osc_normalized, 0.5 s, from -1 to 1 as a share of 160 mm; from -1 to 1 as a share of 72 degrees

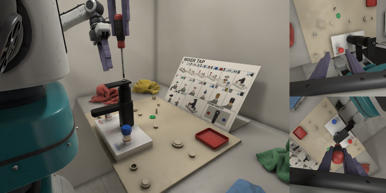R 333 99 399, 1 1 -100, -67 75 0, 29. L 332 267 261, 0 -34 -94, 0 -94 34, 50. Base. Camera 117 -397 382, 49 79 -36, 85 -53 -2

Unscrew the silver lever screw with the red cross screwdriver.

[-0.002, 0.000, -0.041, 0.000, 0.000, 0.000, 1.00, 0.000, 0.000, 0.000, 0.000, 0.000, 0.000, 0.22, 0.000, 0.000, 0.000]
